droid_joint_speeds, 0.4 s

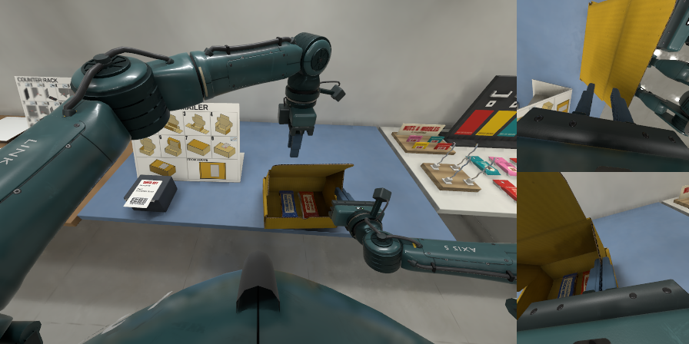R joints 54 65 -100 130 -30 -70 108, 456 -243 132, 95 -1 -31, -2 -100 -3, 2. L joints 100 -7 -92 58 100 -93 -24, 494 -91 267, -1 0 -100, -100 -1 1, 30. Torso joints 411. Base. Head 0 45. Camera 111 -1 561, 71 0 -71, 0 -100 0

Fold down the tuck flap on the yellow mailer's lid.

[0.00, 0.00, 0.00, 0.01, 0.00, 0.00, -0.01, 1.00, -0.07, 0.04, -0.08, 0.41, -0.04, 0.15, 0.34, 0.59, -0.002, 0.000, 0.000, 0.000, 0.00, 0.00]
